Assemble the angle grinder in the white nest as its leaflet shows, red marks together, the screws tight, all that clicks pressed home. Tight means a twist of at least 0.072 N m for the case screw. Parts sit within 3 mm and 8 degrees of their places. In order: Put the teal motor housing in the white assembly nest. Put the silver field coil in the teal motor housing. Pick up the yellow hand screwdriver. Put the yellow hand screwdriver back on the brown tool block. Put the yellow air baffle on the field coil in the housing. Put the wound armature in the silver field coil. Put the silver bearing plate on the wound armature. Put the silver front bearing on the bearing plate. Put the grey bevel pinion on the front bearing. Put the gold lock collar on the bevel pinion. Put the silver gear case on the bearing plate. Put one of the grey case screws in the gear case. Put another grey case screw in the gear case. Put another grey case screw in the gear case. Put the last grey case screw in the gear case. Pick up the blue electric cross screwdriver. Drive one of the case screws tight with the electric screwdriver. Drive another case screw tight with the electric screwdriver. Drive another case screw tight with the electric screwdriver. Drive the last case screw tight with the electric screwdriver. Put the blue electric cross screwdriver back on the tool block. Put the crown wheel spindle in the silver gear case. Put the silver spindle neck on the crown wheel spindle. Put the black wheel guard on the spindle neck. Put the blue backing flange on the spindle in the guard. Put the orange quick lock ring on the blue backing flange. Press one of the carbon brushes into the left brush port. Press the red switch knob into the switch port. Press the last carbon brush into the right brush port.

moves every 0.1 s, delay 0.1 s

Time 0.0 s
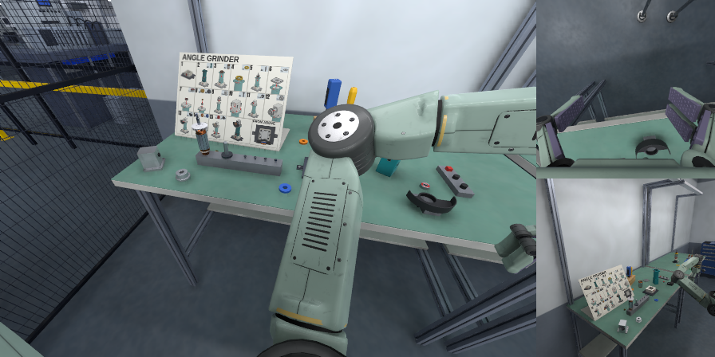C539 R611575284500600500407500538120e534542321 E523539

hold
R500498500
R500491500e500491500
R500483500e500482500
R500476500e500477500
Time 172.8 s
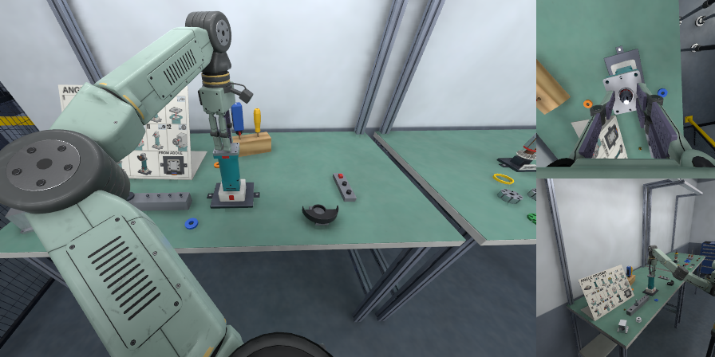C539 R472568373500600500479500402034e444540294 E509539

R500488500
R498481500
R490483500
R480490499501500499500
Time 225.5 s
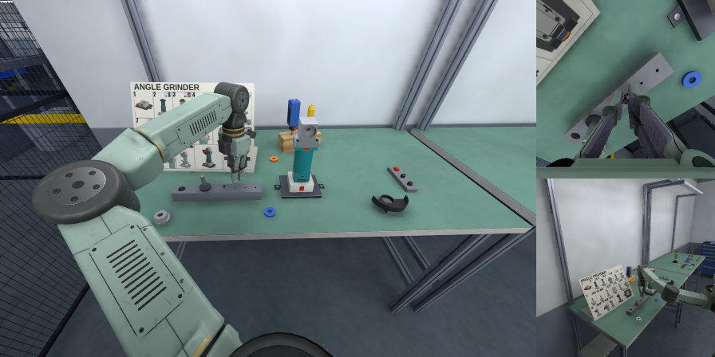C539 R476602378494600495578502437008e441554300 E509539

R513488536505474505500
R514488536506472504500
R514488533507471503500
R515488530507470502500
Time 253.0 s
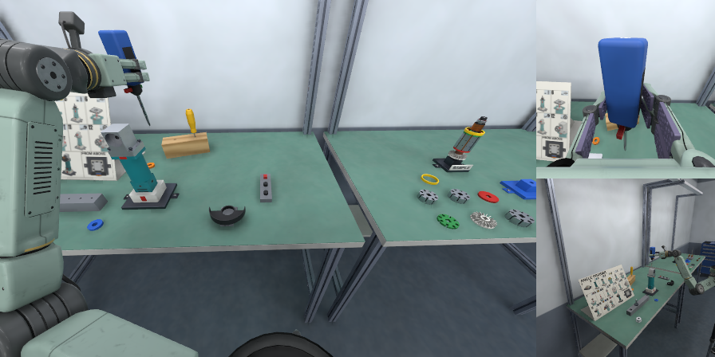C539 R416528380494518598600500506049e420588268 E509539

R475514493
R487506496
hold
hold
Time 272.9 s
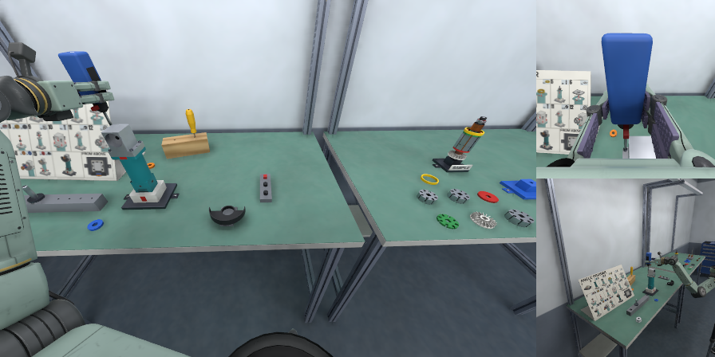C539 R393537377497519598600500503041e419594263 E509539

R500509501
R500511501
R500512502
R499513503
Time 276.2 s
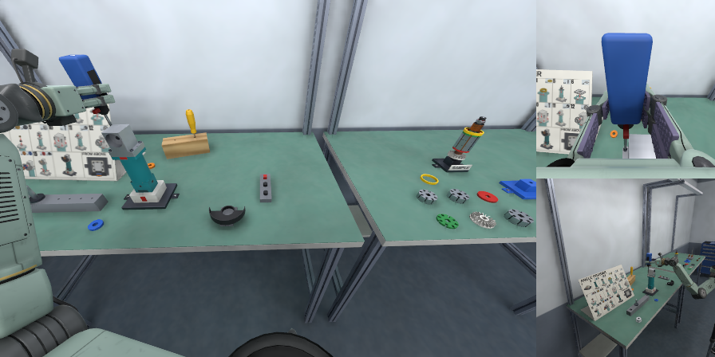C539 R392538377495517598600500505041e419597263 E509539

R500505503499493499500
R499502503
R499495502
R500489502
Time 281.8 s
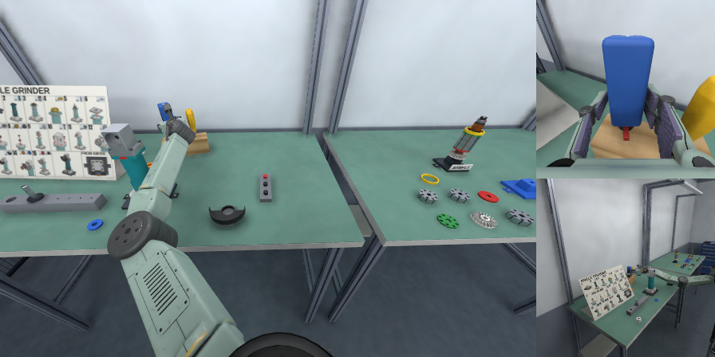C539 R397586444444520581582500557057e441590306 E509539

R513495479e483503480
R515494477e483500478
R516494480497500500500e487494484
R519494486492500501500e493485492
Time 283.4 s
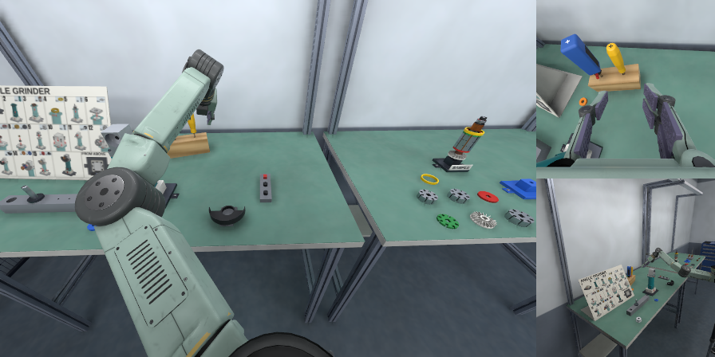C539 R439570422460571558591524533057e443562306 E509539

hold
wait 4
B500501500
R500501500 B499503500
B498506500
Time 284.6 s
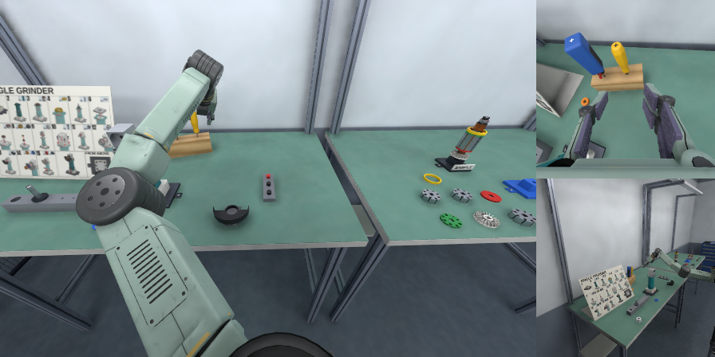C539 R438570422460571558591524533057e443562306 E509539

B493520500
B492523500
B491525500
B490527500
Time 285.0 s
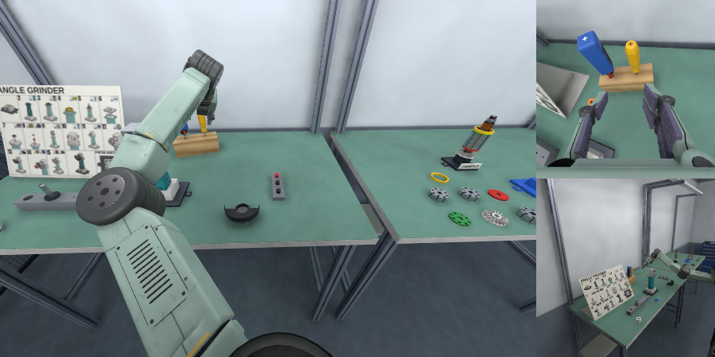C539 R438570422460571558591524533057e443562306 E509539

B489530500
B488531500
B487534500
B487536500
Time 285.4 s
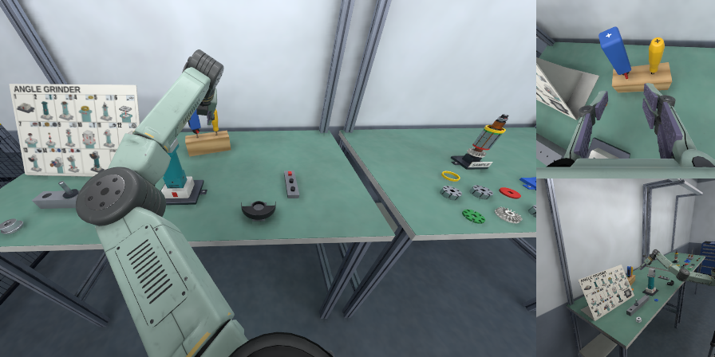C539 R438570422460571558591524533057e443562306 E509539

B486538500
B486539500
B485540500
B485541500
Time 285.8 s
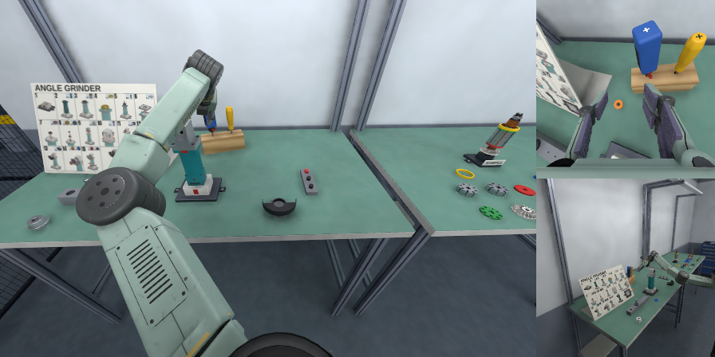C539 R438570422460571558591524533057e443562306 E509539

B484543500
B484543500
B483545500
B484545500
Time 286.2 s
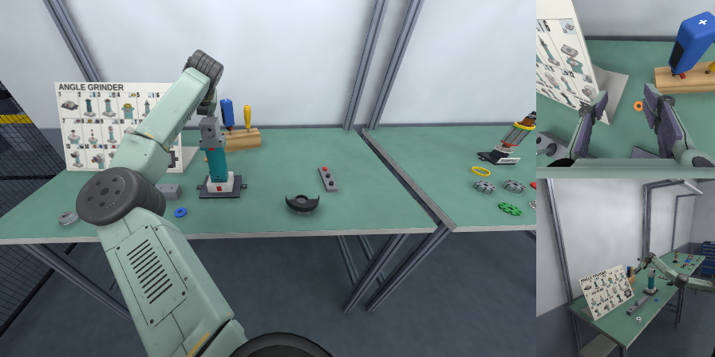C539 R438570422460571558591524533057e441562305 E509539

B483546500
B483545501
B483545501
B483545500
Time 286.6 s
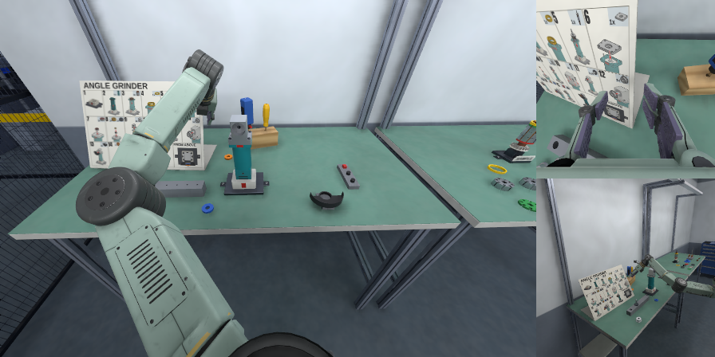C539 R438570422460571558591524533057e443562306 E509539

B484545500
B484544500
B484544500
B484543500
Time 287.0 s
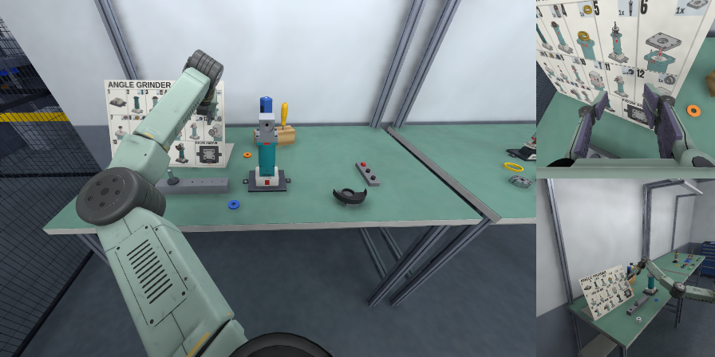C539 R438570422460571558591524533057e443562306 E509539

B485541500
B485539500
B485539500
B486538500
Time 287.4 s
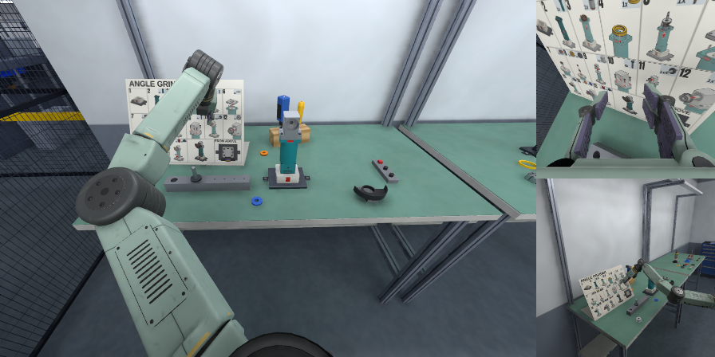C539 R438570422460571558591524533057e443562306 E509539

B488535500
B488533500
B489530500
B489529500
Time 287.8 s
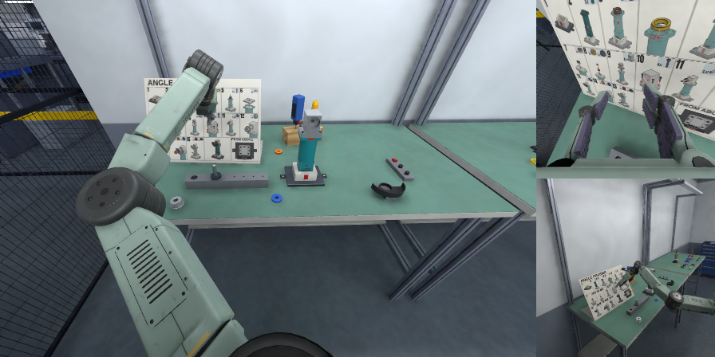C539 R438570422460571558591524533057e443562306 E509539

B490527500
B491524500
B492522500
B493519500
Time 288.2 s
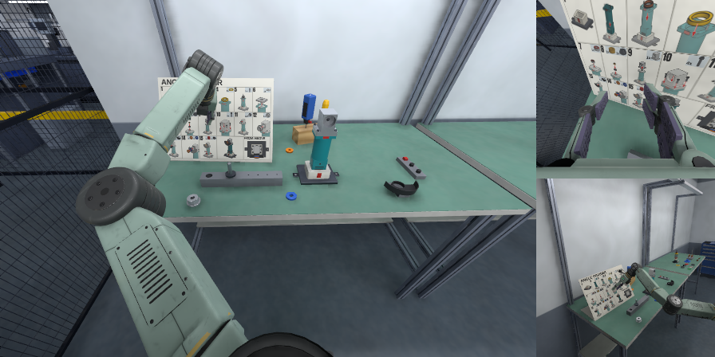C539 R438570422460571558591524533057e444562306 E509539

B494517500
B495513500
B496510500
B497508500
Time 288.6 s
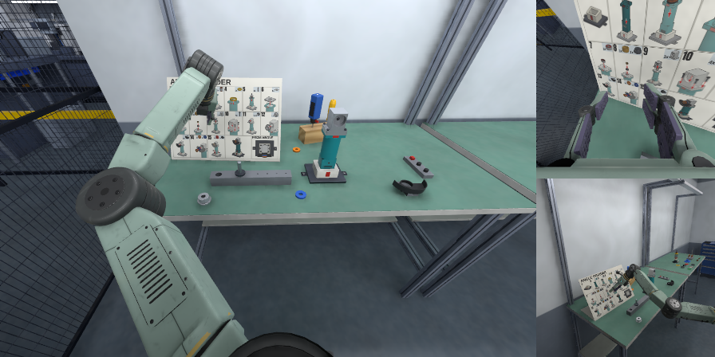C539 R438570422460571558591524533057e444562306 E509539

B498505500
hold
hold
hold
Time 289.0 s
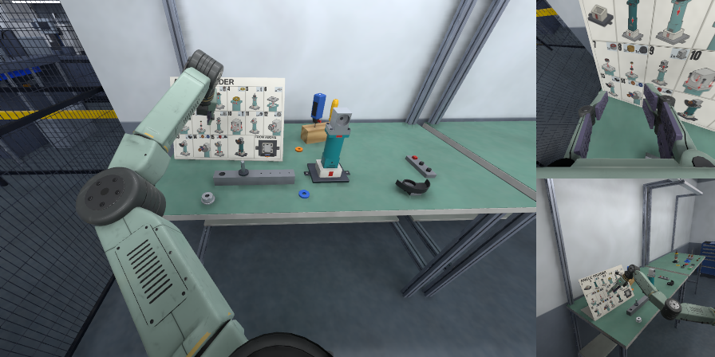C539 R438570422460571558591524533057e444562306 E509539

hold
hold
R508503492497505500476
R517509483493510500500
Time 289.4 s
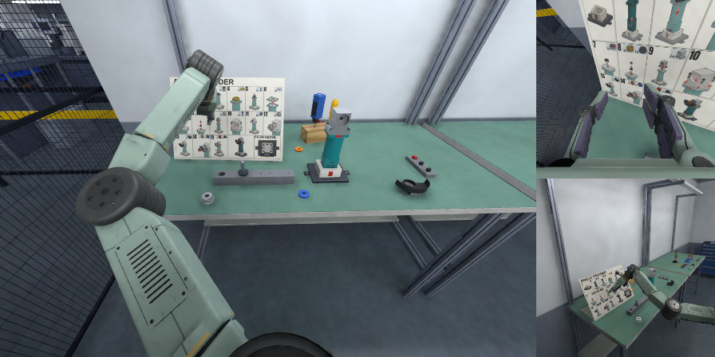C539 R439571422461572558592524532056e443562306 E509539

R525516475490513499500
R531520471486515498500
R536522469482515496500
R538520470479514494500
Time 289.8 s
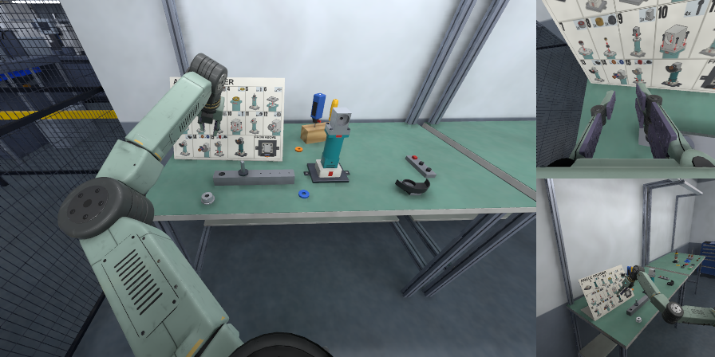C539 R452578409475583549597525506033e439564301 E509539

R540519471477512493500
R538517474476510492500e517488514
R538515477475508492500e521479514
R533511481477505492500e523479515
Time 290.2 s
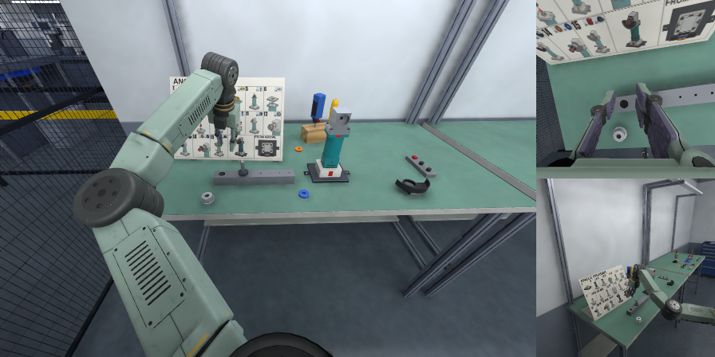C539 R467585399490596525598514486033e443562305 E509539

R528508484481504493500e522485514
R521506489486503495500e516494512
R512503494492501497500
hold
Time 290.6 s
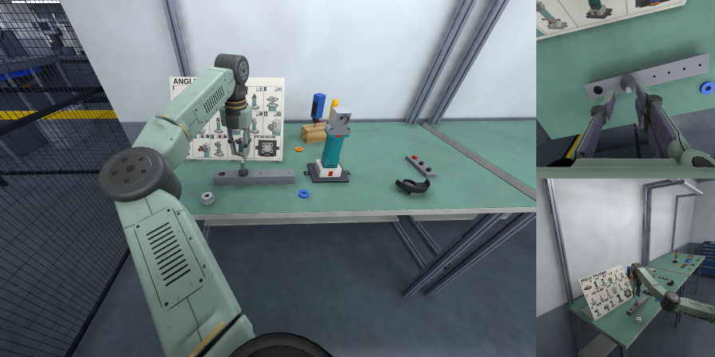C539 R478589393499600501598501479033e451556311 E509539

R500501500
hold
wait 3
R501501500
hold
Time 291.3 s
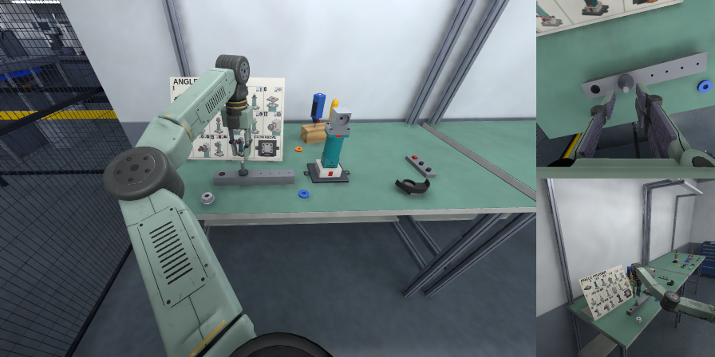C539 R479589393500600500598500479033e452556312 E509539

hold
hold
R500509500
R499519500500501500500e493504496
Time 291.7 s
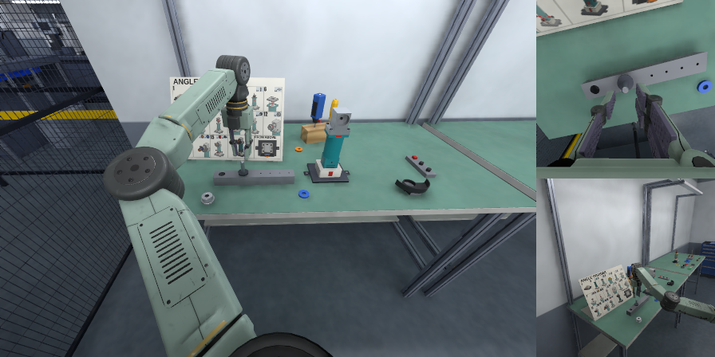C539 R479589393500600500598500479033e452556312 E509539

R499525500e492502494
R500524499e493504496
R500521499
R500517500
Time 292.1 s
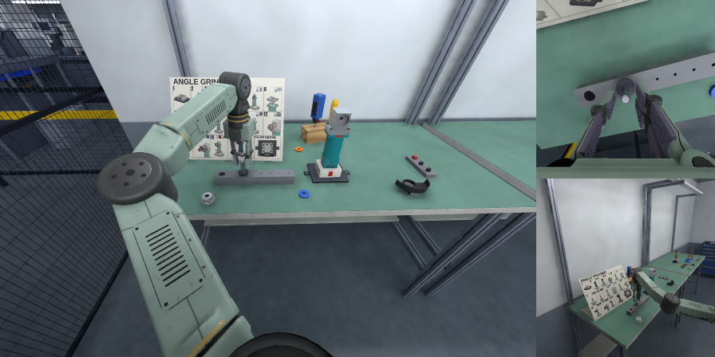C539 R479600393500600500598500478033e450558310 E509539

R500509500
R500503500
hold
hold
R500500500500500500467
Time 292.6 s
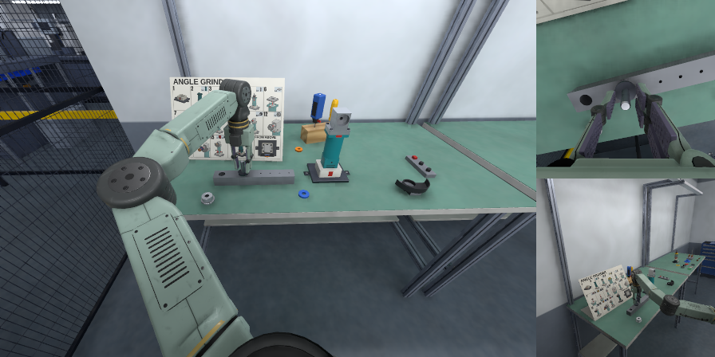C539 R479603393500600500598500478033e449560310 E509539

hold
hold
hold
hold
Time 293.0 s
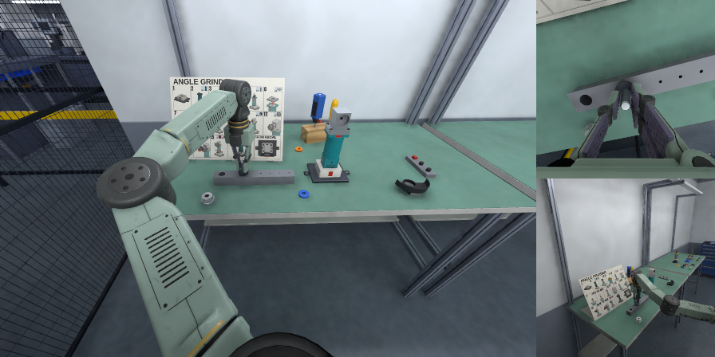C539 R479603393500600500598500478013e449560310 E509539

hold
hold
hold
hold
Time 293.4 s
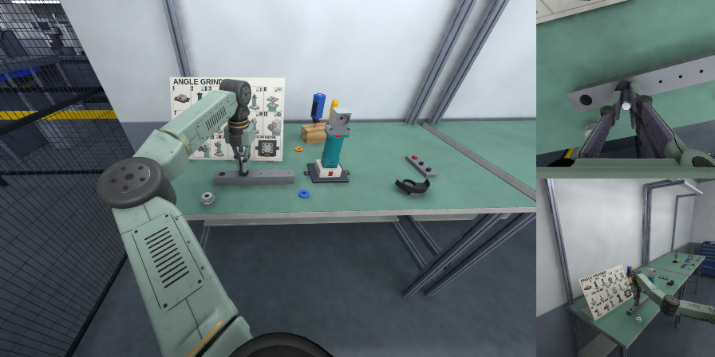C539 R479603393500600500598500478012e449560310 E509539

hold
R500495500
R500485500
R502477500501500500500
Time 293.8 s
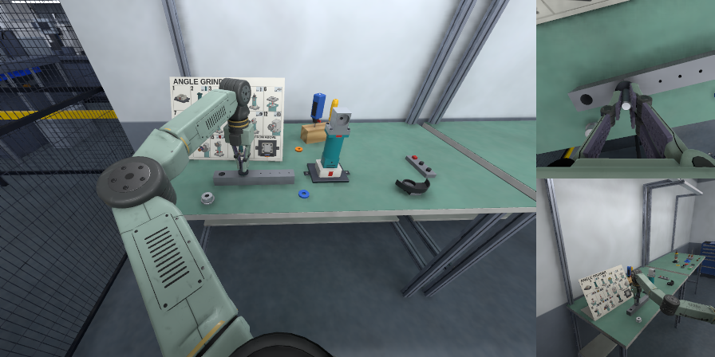C539 R479602393500600500598500478012e449560310 E509539

R504476500502500500500
R511481500506500499500
R520488499511500499500
R527491497515500499500
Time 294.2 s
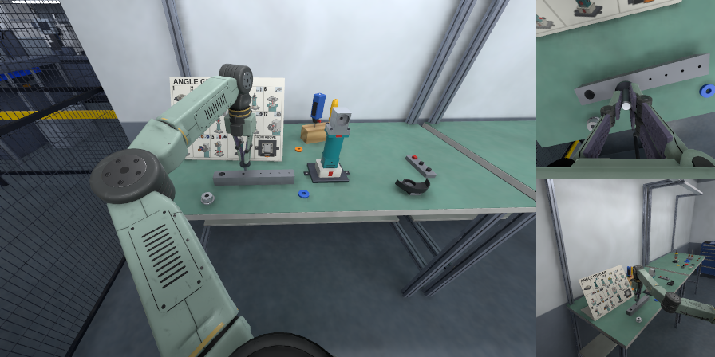C539 R482593393500600506598501478012e450555309 E509539

R530491495517500498500
R535489493520500497500
R541486490524500497500
R545483488527499496500
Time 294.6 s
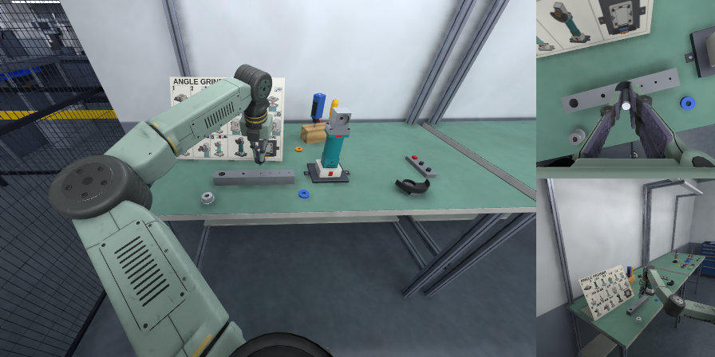C539 R496589391502594534598506479012e443554301 E509539

R547481486528499495500e488497483
R545481485527499495500e492498489
R543480485526499495500
R544480485526499495500e504496504
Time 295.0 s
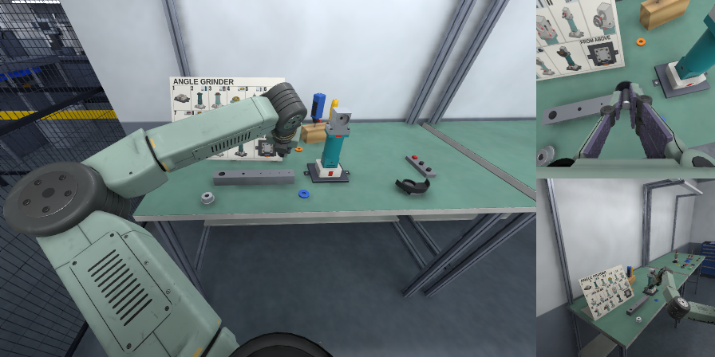C539 R516581385505572569598508484012e438552294 E509539

R544480485525498496500e511507518
R545480487525497495500e519509528
R546479489526495494500
R549480491526495495500
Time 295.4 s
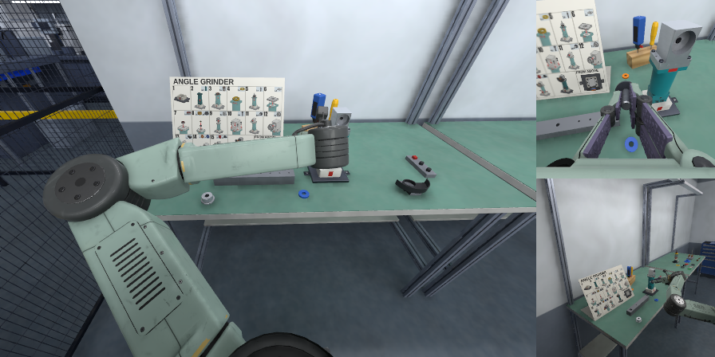C539 R535572380506541591599506491012e443553301 E509539

R553480494526494495500
R550484500523494495500
R540489506517495496500
R526494513510497498500
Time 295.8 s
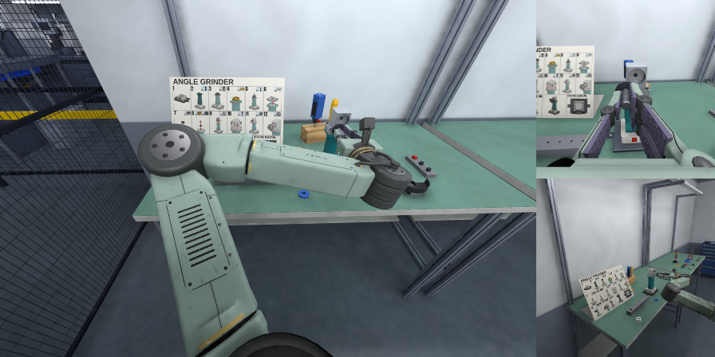C539 R557565379499506600600501501012e465549317 E509539

R511497520e515499506
R500499518501500500500
R498500509
hold
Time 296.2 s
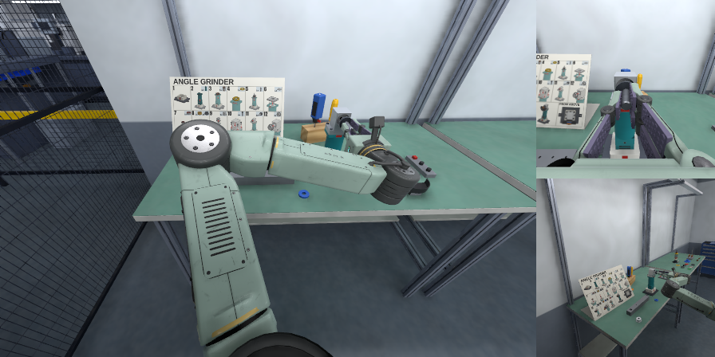C539 R561564386497500600600500503012e474549322 E509539

hold
hold
R499499500
R500498500501500500500
hold
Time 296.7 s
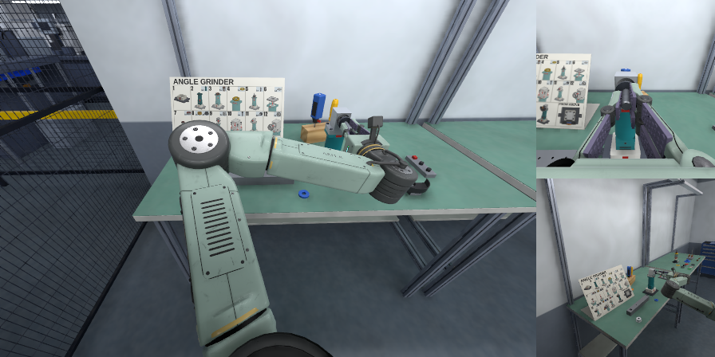C539 R561564386497499600600500503012e474549322 E509539

R500499500501499500500
R500500501
R500500503
R500499505
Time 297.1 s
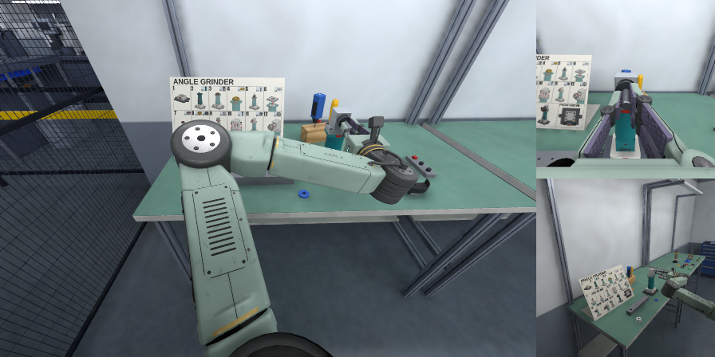C539 R561564386496499600600500504012e475549322 E509539

R499499506
R499500506
R499500507
R499500507
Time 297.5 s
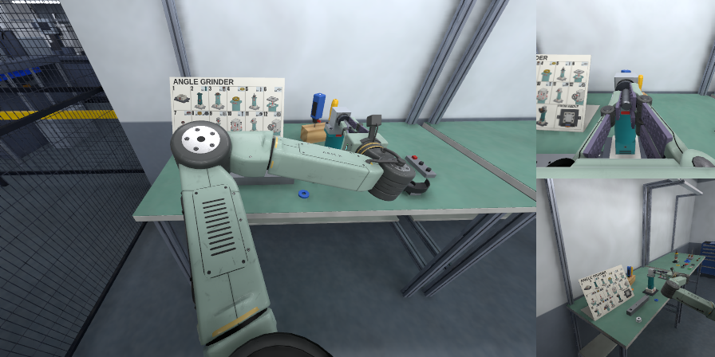C539 R561564389496499600600500504012e475549322 E509539

R500499506
R500499505
R499499505
R499499506
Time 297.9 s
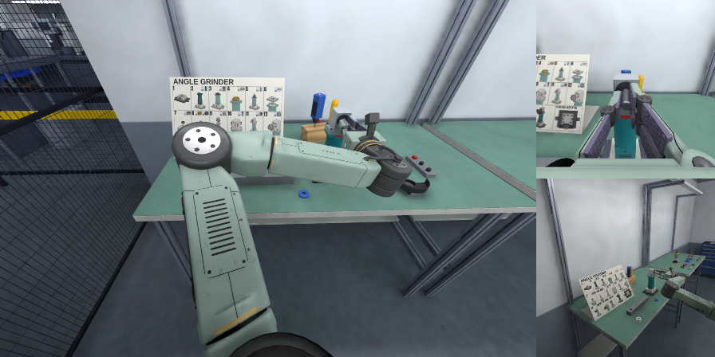C539 R561564391496499600600500504012e475550322 E509539

R499499506
R500499505
R500499504
hold
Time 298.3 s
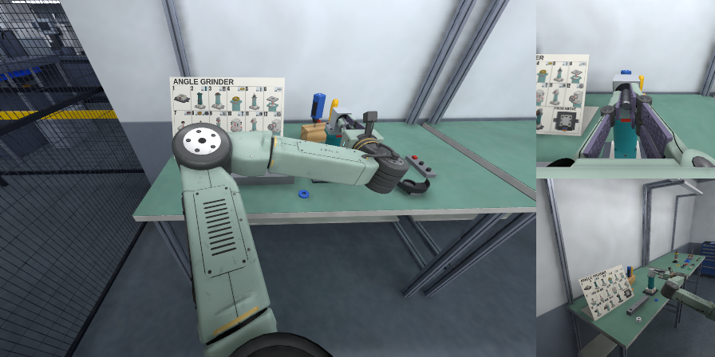C539 R561564393496499600600500504012e475550323 E509539

hold
hold
R499500500501500500540
R500500500501500500540
R500500501500500500540
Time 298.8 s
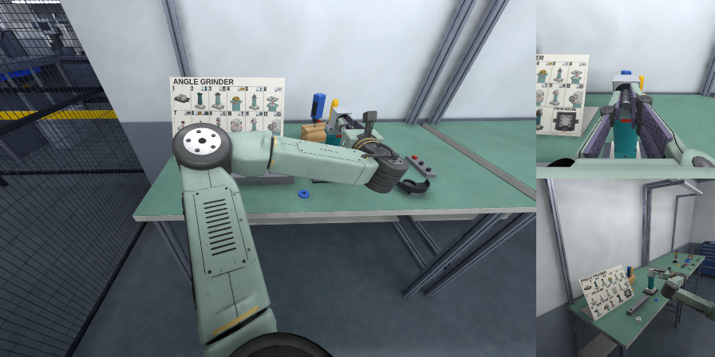C539 R561564394496499600600500504014e475550323 E509539

R500500500500500500537
hold
hold
hold
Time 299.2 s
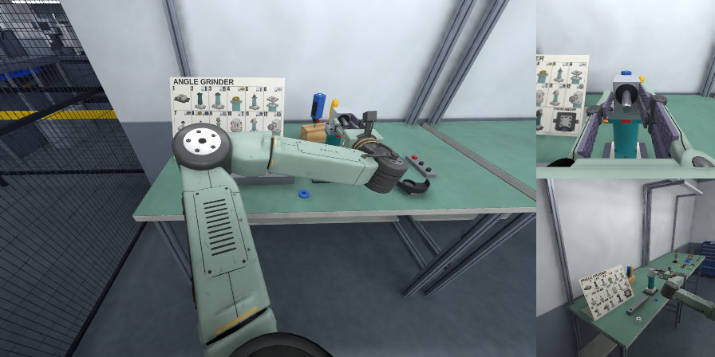C539 R561564394496499600600500504046e475550323 E509539

hold
hold
hold
R500500494
R500500484e500493497
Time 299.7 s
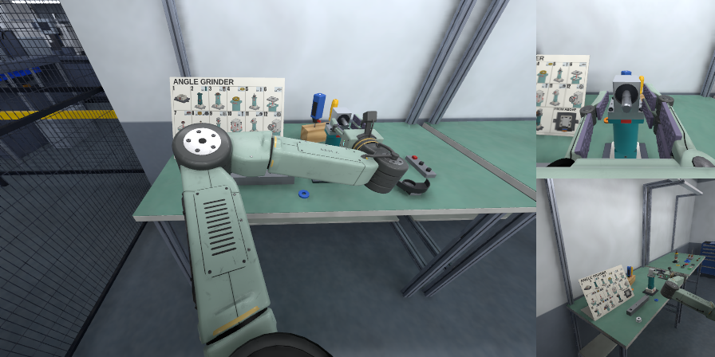C539 R561564393496499600600500504054e475550323 E509539

R500501476499500501500e499493497
R499502474498500501500e499496498
R495505476495500500500e495498497
R488510478490499500500
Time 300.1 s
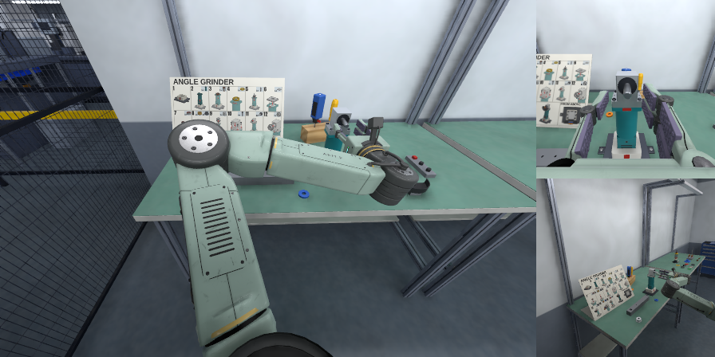C539 R561564383496501600600501504054e474548322 E509539

R481514481487499501500
R478516483485499501500
R471519485482499501500
R462522485478499501500
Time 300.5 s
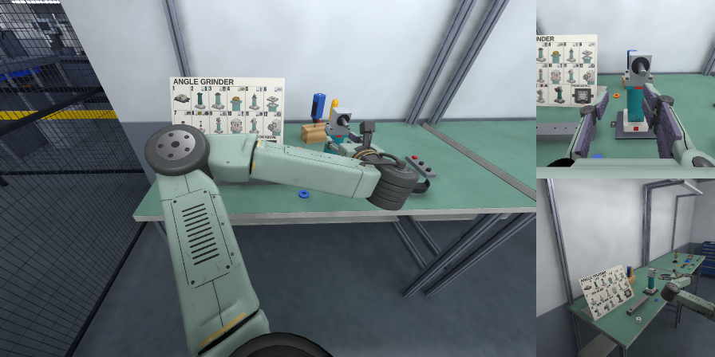C539 R551572374495524597600503504054e463550317 E509539

R453524487475499501500
R447524490474498500500
R444523494474498500500
R443522497476499500500
